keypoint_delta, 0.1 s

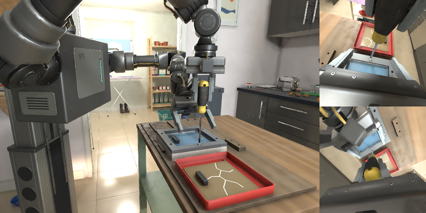R 132 105 564, 0 100 0, 100 0 -1, 32. L 124 208 584, 23 61 -76, -96 0 -29, 110. Base. Camera 1216, 0 23 97, 100 0 0

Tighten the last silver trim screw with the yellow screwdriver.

R501500501535500489465500511 L500500500 B500500500
